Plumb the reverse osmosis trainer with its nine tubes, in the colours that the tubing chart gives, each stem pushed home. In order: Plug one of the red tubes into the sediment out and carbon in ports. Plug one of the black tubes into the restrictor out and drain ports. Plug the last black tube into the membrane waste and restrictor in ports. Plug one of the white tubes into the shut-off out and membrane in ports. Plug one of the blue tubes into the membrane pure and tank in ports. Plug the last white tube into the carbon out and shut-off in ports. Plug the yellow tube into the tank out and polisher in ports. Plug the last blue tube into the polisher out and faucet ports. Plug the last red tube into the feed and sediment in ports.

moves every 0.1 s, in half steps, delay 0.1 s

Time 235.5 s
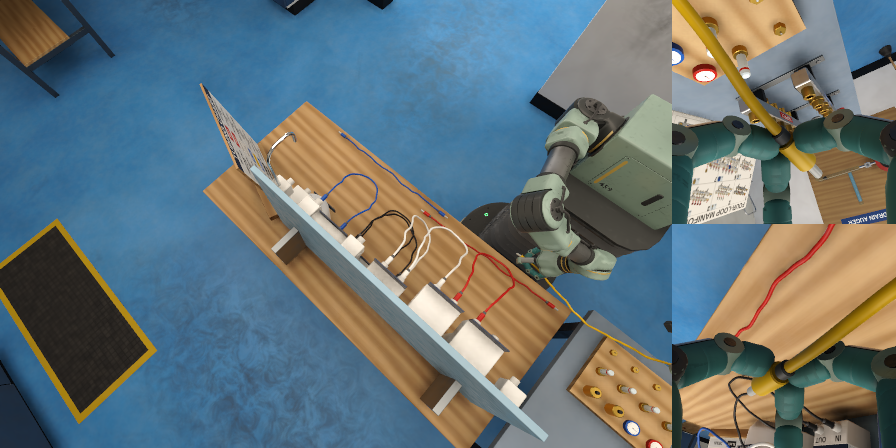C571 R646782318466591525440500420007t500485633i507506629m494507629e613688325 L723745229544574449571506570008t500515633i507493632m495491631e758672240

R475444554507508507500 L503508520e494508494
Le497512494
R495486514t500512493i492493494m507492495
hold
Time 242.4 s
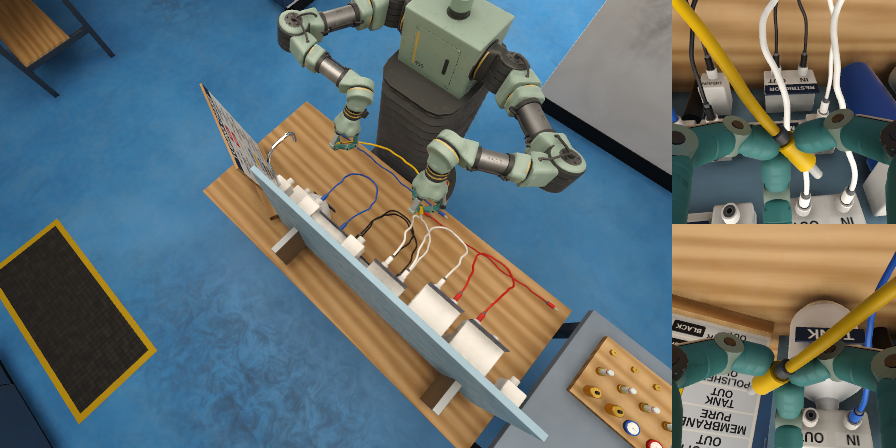C571 R491762411470592475534486407007t500484633i507507630m494507630e460695475 L550735342485596476595508470008t500515633i507493632m495491631e627692351

R474504438491456497500 L424506493518546507500
R471514438491456497500 L425510488518546507500
R468524438491456497500 L426514484518548507500
R464532437491456497500 L426518478518548507500
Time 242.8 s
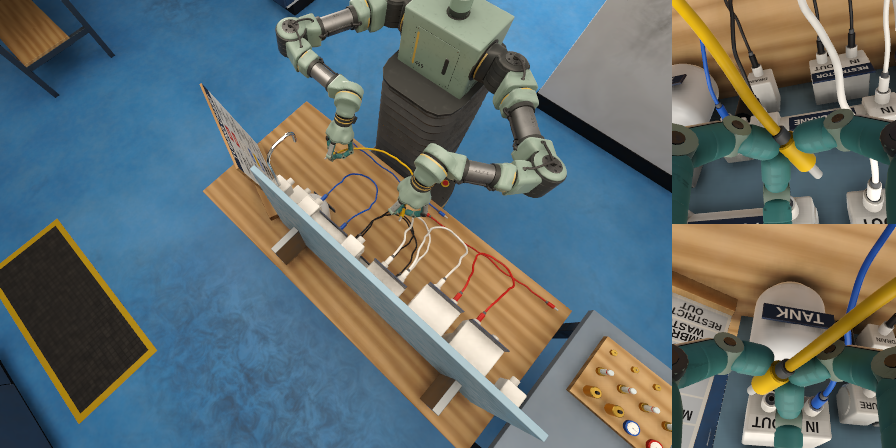C571 R487763401479591465555482418007t500484634i507507630m494507630e458705478 L538737341478597491584515449008t500515633i507493632m495491631e618697350

R457538433491456497500t500513492i491492493m508492493 L423520470518548507500
R449540429491460497500t500514491i489491491m509491492 L422522460518544507500
R450532434491468497500t500516489i488490489m511490490 L429518459514534505500
R455522445494478497500i487490488m512489489 L443512461510522504500t500487493i488510489m509511490
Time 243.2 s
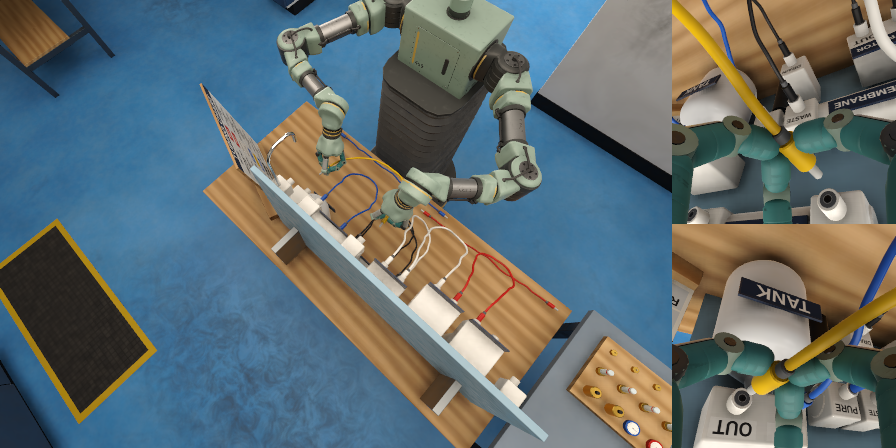C571 R481769390489590458571478434007t500485634i507506630m494507630e458716478 L525740336474596508569524431008t500515633i507493632m495492631e604702351

R471510466i487490489 L466504475t500486491i486511487m511512488
R486502483t500515491i489491491m510491492 Lt500485490i485512485m512513486
R497498497499498501500t500512492i492493493m507492494 Lt500488493i489509490m508511491
Lt500489494
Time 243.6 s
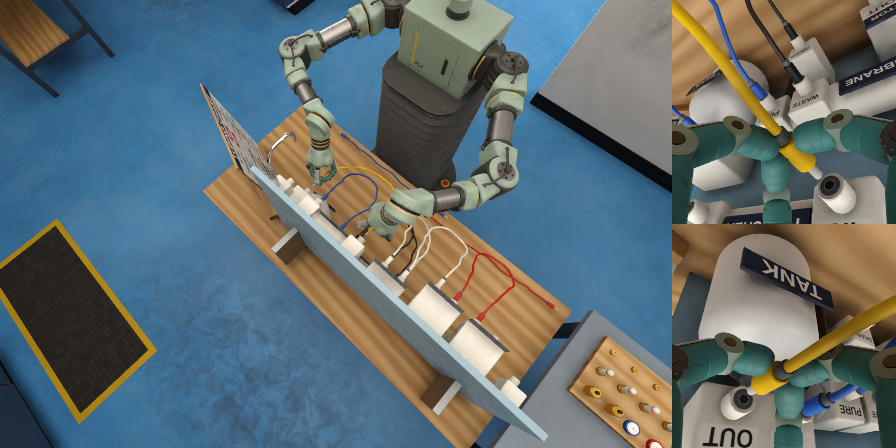C571 R476772384493590456576476439007t500485634i507506630m494507630e459718477 L519741332474596513563527428007t500515632i507493632m495491631e598703352

Rt500513492 L500498503
Lm508510491
hold
R501498501
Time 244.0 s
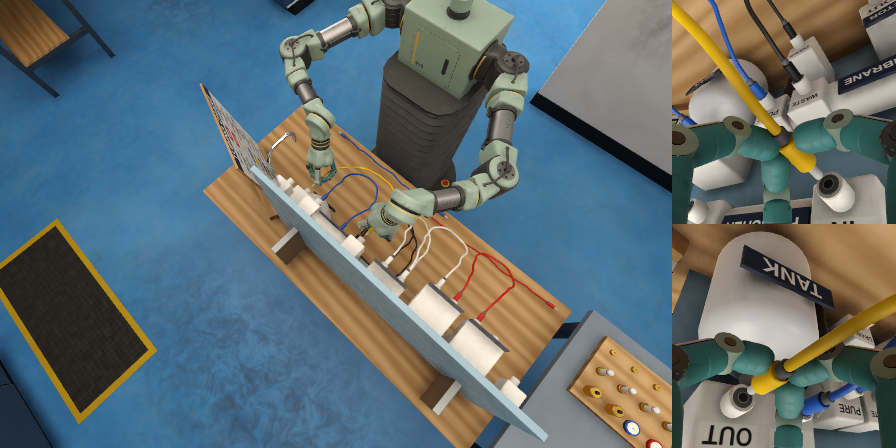C571 R476771384493589456576476440007t500484634i507506630m494507630e459718477 L519742332474596513563527427007t500515633i507493632m495491631e598703352

hold
R501498501
R497498497497502503500
R494498492493502504500 L501496501
R491498489493502504500 L497498497499502501500
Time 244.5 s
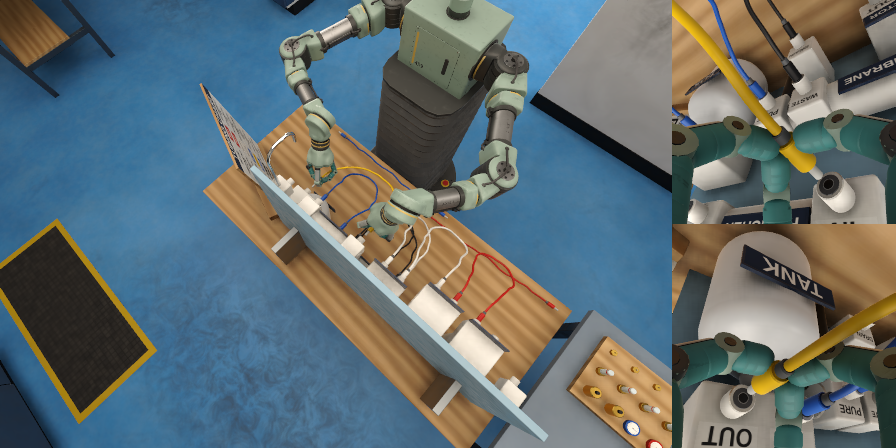C571 R476772383492589455576476439007t500484634i507506630m494507630e459719477 L519742332474596513563527427007t500515633i507493632m495491631e598703352

R493498490 L491498492
R493496493 L490498490497502503500
R494496494499500501500 L491498492
R493496493 L493498493
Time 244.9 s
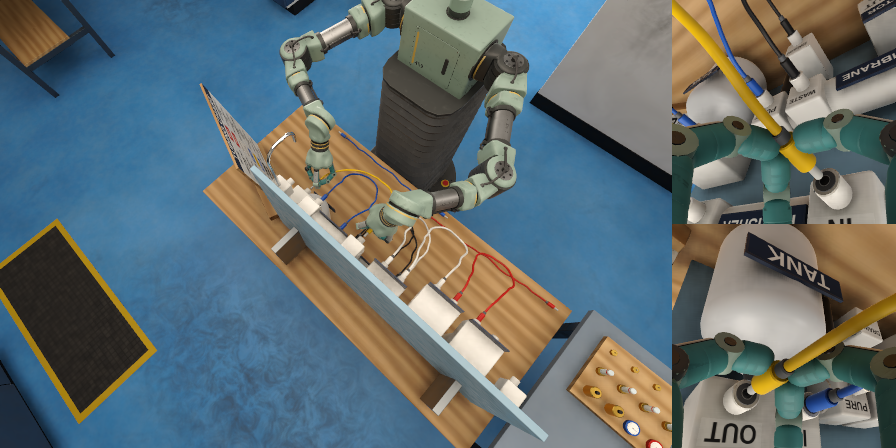C571 R474772381490588453576476439007t500484634i507506630m494507630e459719476 L518742330473596512562527427007t500515633i507493632m495491631e596703353

R493496493 L493496493
hold
hold
hold
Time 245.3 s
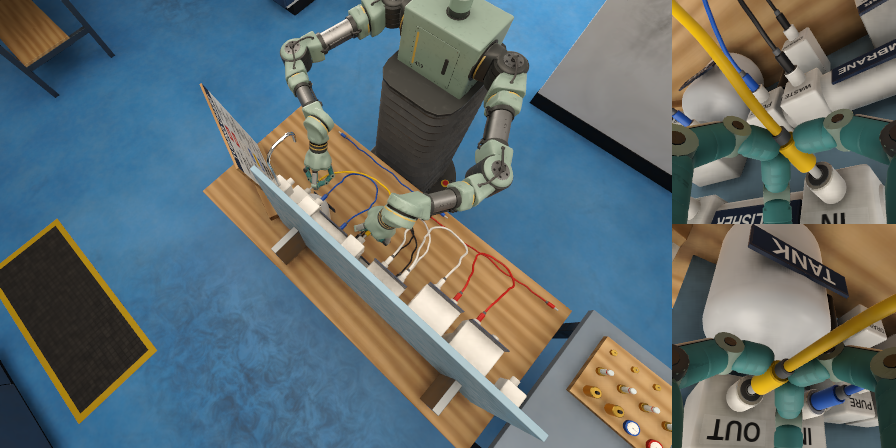C571 R473772380490588453576476440007t500484634i507506630m494507630e460719476 L517742329473595512562527426007t500515633i507493632m495491631e594703353

hold
hold
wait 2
R496498496 L496498499
R491498492 L493498493
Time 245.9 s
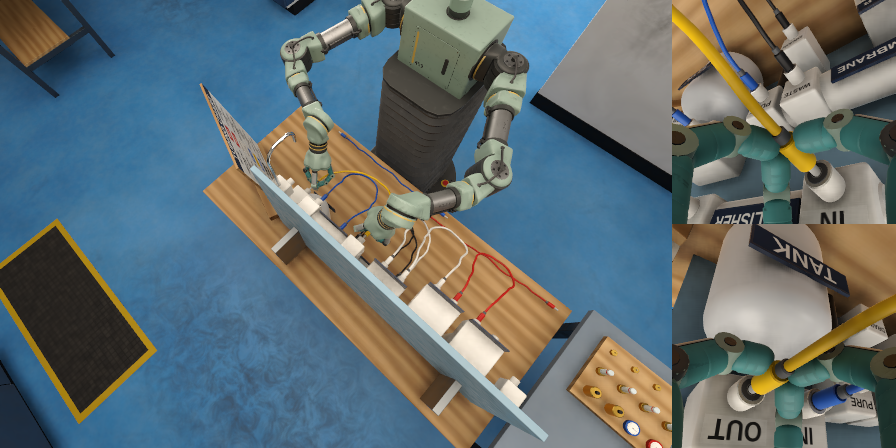C571 R473772380490588453576476440007t500484634i507506630m494507630e460719476 L517742329473595512562527426007t500515633i507493632m495491631e594703353

L490498490
Rt500514490i490491491m509491492 L489496489t500487493i488510489m509511490
Rt500515490i488491490m510490491 L487498490493496504500t500486491i486511487m511512488
R496498499t500517488i487490488m512489489 L489498492487494510500t500485490i485512485m512513486
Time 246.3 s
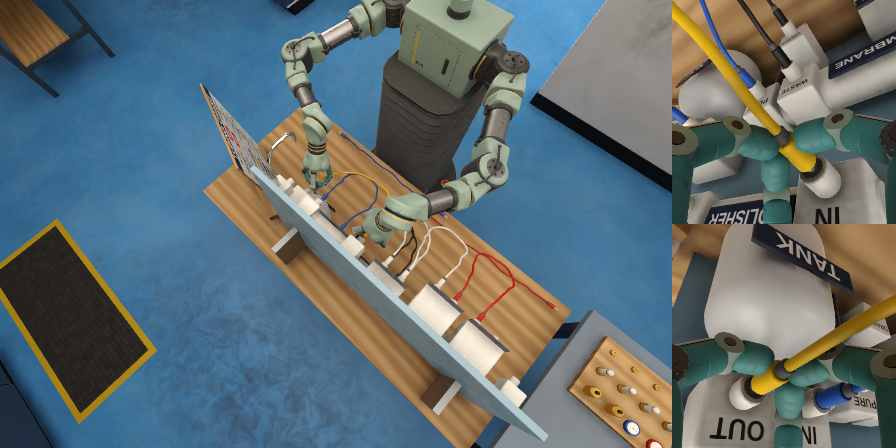C571 R472772379490588453576476440007t500485634i507506630m494507630e460720475 L515742327472595511562527426007t500515633i507493632m496491631e591703354

R493498493 L491498492482492516500
R487498487 L491498492482494519500
R486498486 L493496493489496511500
R486496486 L493496493497500503500
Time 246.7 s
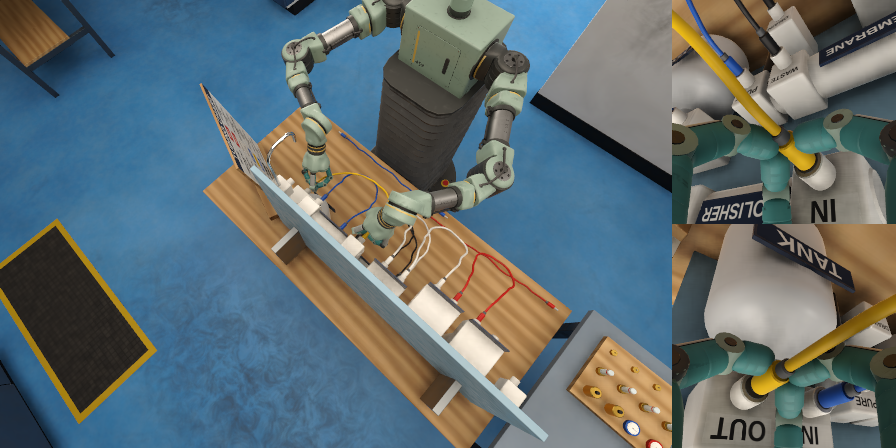C571 R471772378490588453576476440006t500485634i507506630m495507629e460720474 L514742326465594502563525426007t500515633i508493632m496492631e597706352

hold
L494496494
R496498499 L499496499
R499498501 L501496504500500500500
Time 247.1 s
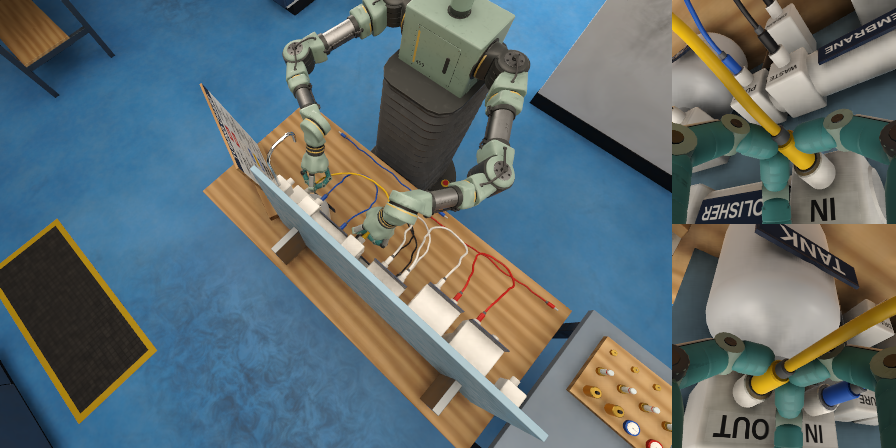C571 R471771377490588453576476439006t500485634i507506630m495507629e461720474 L514742326466594503563525426008t500515633i508493632m497491631e596705353

R500498503
L501496504
hold
hold
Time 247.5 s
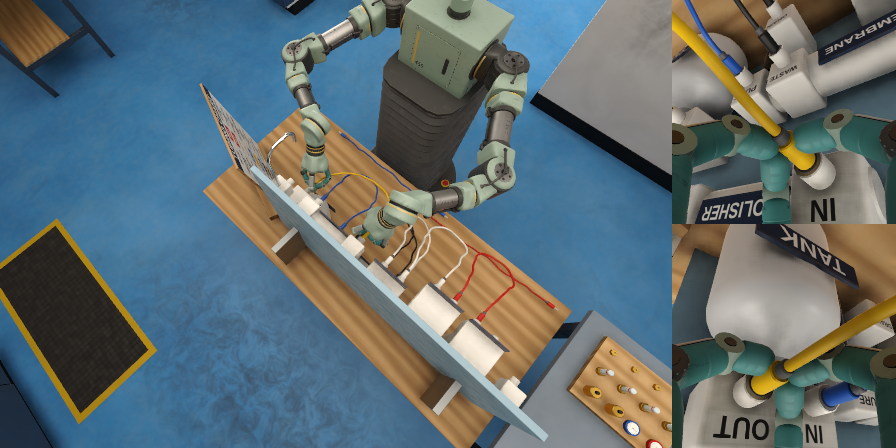C571 R471771378490588453576476439006t500485634i507506630m495507629e460720474 L514742326466594503563525427007t500515633i508493632m496492631e597705352

hold
Rt500515489i489491490m510491491 Lt500486491i486511487m511510488
Rt500507494i497496496m502496497 Lt500494496i495506494m502505495
Rt500499498i507502502m492501502 Lt500502499i505500499m492499500
Rt500496499i510504503m489503503 Lt500505500i509497500m488496501
R500498503t500496499i511504503m488503504 L501496501t500505500i511497501m487497502
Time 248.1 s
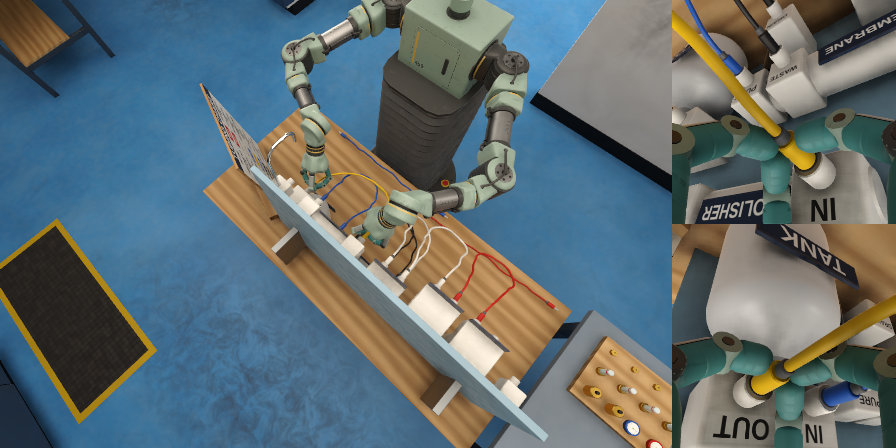C571 R471772377490588453576476439014t500482633i511508631m490509630e460720474 L514742326466594503563525427013t500518632i510492631m491491631e597705352

Rt500497499m489502503 Li510498502m490499502
Ri503501501m492502502 Lt500501500i505499501m496501501
Li501500500
R501494504t500501501i499499500m497500501 L503494503t500499500i498500500m499502500
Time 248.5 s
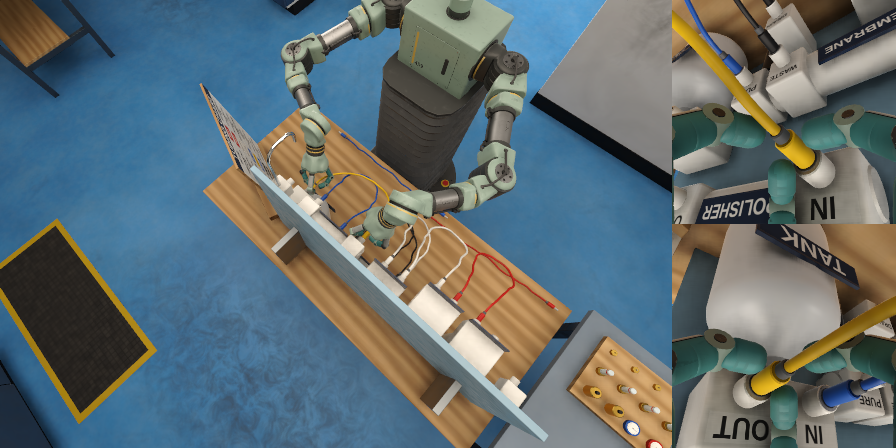C571 R471772378490588453576476440027t500480632i518510633m480512633e460720474 L514742326466594503563525426026t500521632i519490633m483489633e597705352

R503488508m499499500 L504488504
R506480514t500501500 L511478505
R510468524m501498500 L518468507
R516462544500506500500m502498500 L536462518500494500500
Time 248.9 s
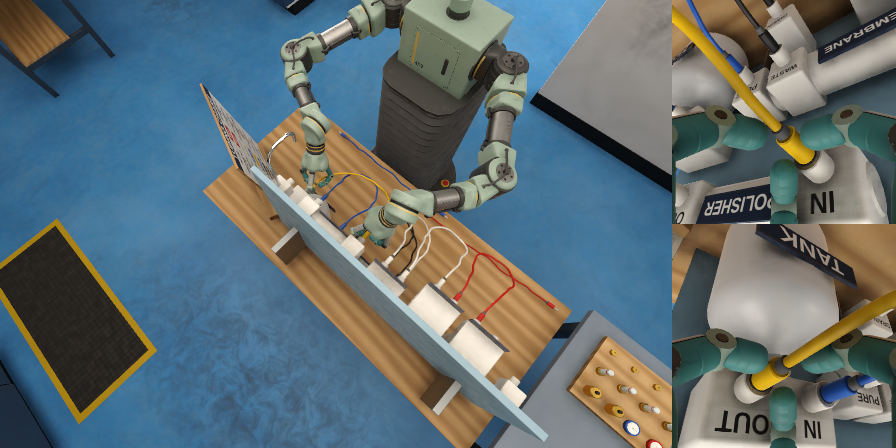C571 R471769379490588453576476440026t500481633i517510633m479511634e460718475 L515740327466594503563525426024t500520632i517490633m482491633e598704352

R524460568501516499500m503499499 L557462533500486500500
R525470586504526499500m503500499 L577476544500474497500m501500500
R523484594506536497500 L587500551500464494500
R517502595507544496500 L587522554500458494500
